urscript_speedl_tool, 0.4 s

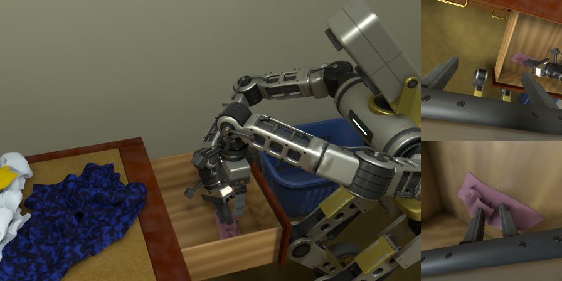R 80 1226 1144, 33 87 -37, -58 50 65, 26. L 66 862 890, 0 100 0, -31 0 95, 110. Camera 1802, 2 62 78, 100 -3 0

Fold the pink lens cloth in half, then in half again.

speedl(in_tool([0.000, -0.002, 0.001, 0.00, 0.00, 0.00]), a=5) # right
rq_move(255) # right
speedl(in_tool([0.000, 0.000, 0.000, 0.00, 0.00, 0.00]), a=5) # left
rq_move(0) # left
